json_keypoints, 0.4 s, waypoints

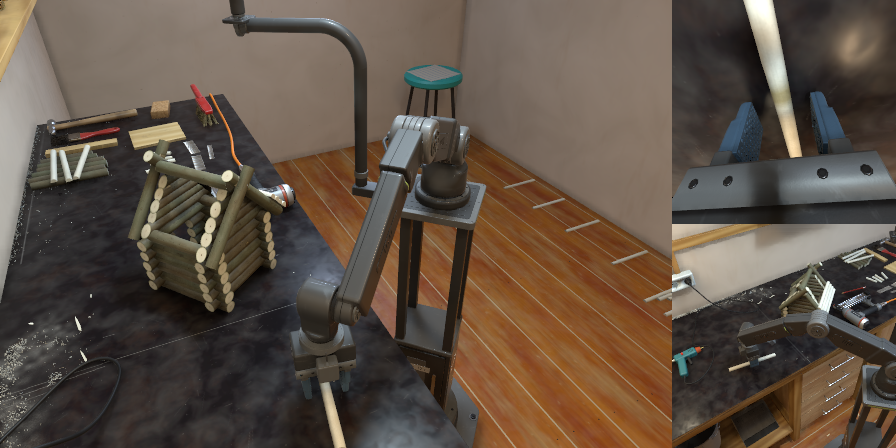R 581 -65 21, 0 0 -100, -57 82 0, 51. Camera 1061 175 701, -76 -33 -56, -38 93 -4
{"arm": {"points": [581.6, -65.6, 141.3, 601.4, -94.3, 21.2, 561.2, -36.4, 21.4]}}

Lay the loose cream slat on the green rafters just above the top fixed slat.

{"arm": {"points": [581.5, -65.7, 132.8, 601.5, -94.5, 12.7, 561.3, -36.5, 12.9]}}
